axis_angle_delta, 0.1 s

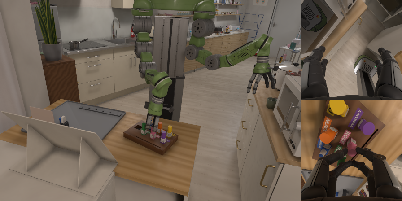R 610 -97 97, 1 -17 -99, 100 3 0, 15, tips 17 -15 147, 18 17 147, -18 5 143, -18 -5 143. L 391 510 253, 15 15 -98, 46 -89 -6, 126, tips 18 74 147, 18 -74 147, -18 -74 147, -18 74 147. Base. Camera 1491 -75 672, -90 -3 -43, -5 100 4

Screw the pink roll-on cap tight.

right position: -0.3 -0.1 -0.1; rotation: -0.01 0.01 -1.00 9.7; gripper: 0.0; thumb: 0.1 1.9 -0.8; index: 0.0 -2.7 -1.2; middle: 0.0 -1.6 -0.8; ring: 0.0 1.6 -0.8
left position: 0.0 0.0 0.0; rotation: 1.00 0.07 -0.01 0.1
base: 0.0 0.0 0.0
